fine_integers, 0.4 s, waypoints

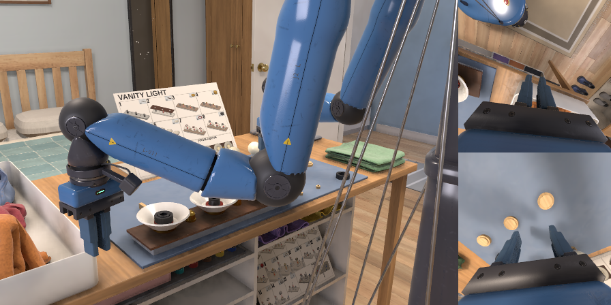R 508 -365 874, -1 1 -100, 56 83 0, 58. L 370 420 932, 0 0 -100, 0 100 0, 14. Base. Camera -226 811 1319, 58 -75 -31, -79 -61 0
50815,-36509,87358,-9128,-29988,-71,5788,36972,42039,93185,-53,-31407,77,1436,0,0,0

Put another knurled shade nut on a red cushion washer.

52308,-52100,85495,-3428,-31233,56,5788,36978,42040,93181,-53,-31402,66,1436,11,11,3
